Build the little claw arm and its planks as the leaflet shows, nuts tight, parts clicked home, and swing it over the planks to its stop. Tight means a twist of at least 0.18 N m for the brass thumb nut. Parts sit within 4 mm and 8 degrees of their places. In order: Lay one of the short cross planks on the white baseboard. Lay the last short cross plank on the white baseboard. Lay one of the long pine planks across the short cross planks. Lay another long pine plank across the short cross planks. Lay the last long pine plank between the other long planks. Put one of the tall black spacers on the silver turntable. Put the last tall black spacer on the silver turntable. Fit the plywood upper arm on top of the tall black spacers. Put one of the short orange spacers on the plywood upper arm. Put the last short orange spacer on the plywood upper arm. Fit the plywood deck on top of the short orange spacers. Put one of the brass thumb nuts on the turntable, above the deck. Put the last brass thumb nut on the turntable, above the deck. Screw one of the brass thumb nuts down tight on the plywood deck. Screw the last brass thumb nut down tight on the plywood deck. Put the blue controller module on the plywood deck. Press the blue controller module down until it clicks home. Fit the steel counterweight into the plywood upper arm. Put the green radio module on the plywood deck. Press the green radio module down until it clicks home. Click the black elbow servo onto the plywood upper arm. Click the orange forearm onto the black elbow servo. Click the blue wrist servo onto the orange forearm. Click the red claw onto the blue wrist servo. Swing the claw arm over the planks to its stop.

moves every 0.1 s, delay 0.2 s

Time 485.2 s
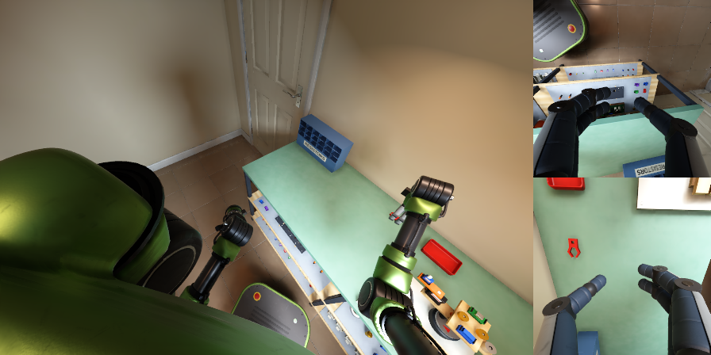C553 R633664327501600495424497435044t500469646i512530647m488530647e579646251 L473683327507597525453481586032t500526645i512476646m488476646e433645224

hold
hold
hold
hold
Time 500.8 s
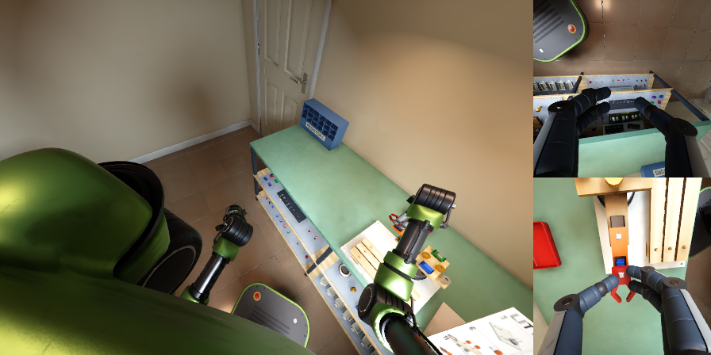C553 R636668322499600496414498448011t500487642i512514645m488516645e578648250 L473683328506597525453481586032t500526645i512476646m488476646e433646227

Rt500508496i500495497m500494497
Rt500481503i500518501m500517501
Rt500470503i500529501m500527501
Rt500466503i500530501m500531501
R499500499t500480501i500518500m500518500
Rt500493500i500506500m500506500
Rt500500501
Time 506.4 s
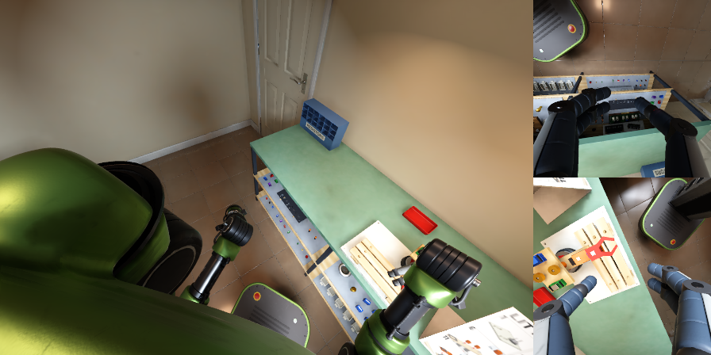C553 R608653273500600500402500481070t500455645i512543647m488543646e557658218 L473683329506597525453481586032t500526645i512476646m488476646e433646227

done
